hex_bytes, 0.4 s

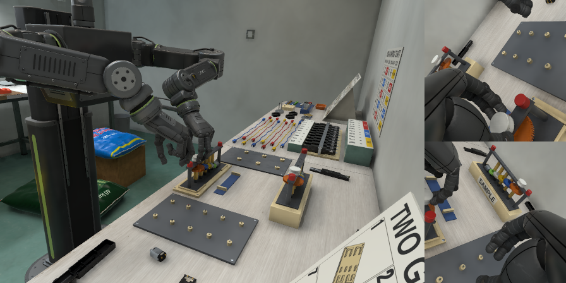R -73 242 566, -1 99 11, 100 0 8, 26, tips 12 20 105, 20 59 105, 5 58 105, -8 33 55, -18 33 50. L -27 284 699, 1 100 0, -71 0 71, 20, tips 13 -22 104, 20 -54 105, 6 -56 105, -9 -35 47, -18 -35 43. Base. Camera 377, 2 33 95, 100 -6 0

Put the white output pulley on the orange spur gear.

800800800800800800AD98008008008008008008008008008008008008008008007FD80C836800800800EF2800800800800800800800800800800800800800800800800800800
